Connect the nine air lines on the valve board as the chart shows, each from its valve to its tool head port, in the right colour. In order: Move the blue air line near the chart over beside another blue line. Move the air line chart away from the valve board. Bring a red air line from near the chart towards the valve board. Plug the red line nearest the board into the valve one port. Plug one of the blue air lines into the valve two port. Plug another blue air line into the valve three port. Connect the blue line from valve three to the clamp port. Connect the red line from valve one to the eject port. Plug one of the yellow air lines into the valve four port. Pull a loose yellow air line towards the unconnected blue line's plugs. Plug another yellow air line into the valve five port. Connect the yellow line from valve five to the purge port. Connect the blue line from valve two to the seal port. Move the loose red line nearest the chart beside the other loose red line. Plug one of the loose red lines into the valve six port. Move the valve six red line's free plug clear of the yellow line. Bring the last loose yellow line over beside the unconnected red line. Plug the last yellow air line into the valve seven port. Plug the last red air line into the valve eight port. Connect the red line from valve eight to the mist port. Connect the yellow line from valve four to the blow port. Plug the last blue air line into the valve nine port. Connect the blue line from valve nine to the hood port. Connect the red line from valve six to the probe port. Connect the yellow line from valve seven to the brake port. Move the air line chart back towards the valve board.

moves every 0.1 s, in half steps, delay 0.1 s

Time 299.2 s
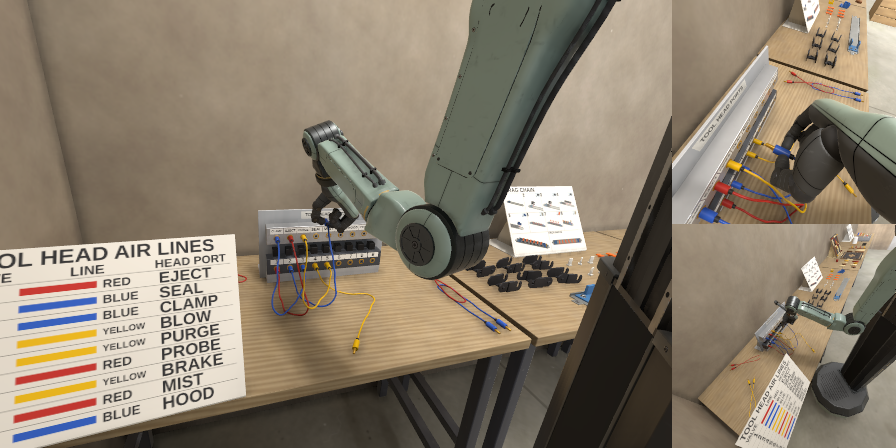C519 R496569444459587527590534528002t524540629i525568631m508554576r487552567e537536348

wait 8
R497516512494502499500
R493536523486504498500
R492552536479504497500
R490562544477504498500
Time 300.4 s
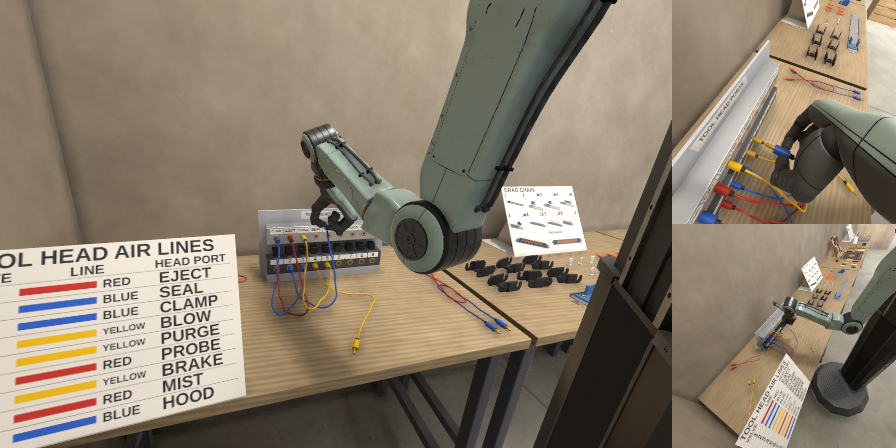C519 R495573446460589523591534525002t524540629i525568631m508554576r487552567e535536352

R485558541477504498500
R482546533479504497500
R483528525487504496500
R490510517493502497500
